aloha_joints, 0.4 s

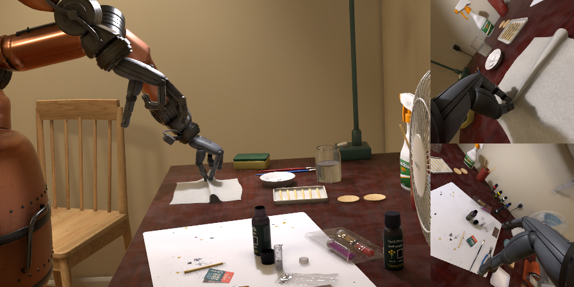R joints 11 17 -3 109 -26 15 2, 515 -297 289, 0 0 -100, 100 0 0, 81, tips 13 -11 103, 20 89 104, 5 90 105, -8 34 56. L joints -16 79 -62 97 -50 -44 66, 551 306 22, 0 0 -100, -100 0 0, 0, tips 12 -24 104, 15 -35 103, 5 -38 53, -9 -36 47. Torso joints 124. Camera 722 -1500 503, -8 97 -21, 99 7 -8
[-0.282, 1.377, -1.082, 1.694, -0.877, -0.766, 1.155, 0.00, 0.012, -0.024, 0.104, 0.015, -0.035, 0.103, 0.005, -0.038, 0.053, -0.009, -0.036, 0.047, 0.184, 0.289, -0.054, 1.900, -0.448, 0.266, 0.044, 1.00, 0.013, -0.011, 0.103, 0.020, 0.089, 0.104, 0.005, 0.090, 0.105, -0.008, 0.034, 0.056, 0.124]

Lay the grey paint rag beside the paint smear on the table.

[-0.234, 1.400, -1.081, 1.657, -0.871, -0.781, 1.145, 0.00, 0.015, -0.043, 0.097, 0.019, -0.019, 0.094, 0.005, -0.038, 0.053, -0.009, -0.036, 0.047, 0.183, 0.291, -0.056, 1.900, -0.449, 0.265, 0.045, 1.00, 0.013, -0.010, 0.103, 0.020, 0.089, 0.104, 0.005, 0.090, 0.105, -0.008, 0.034, 0.055, 0.124]
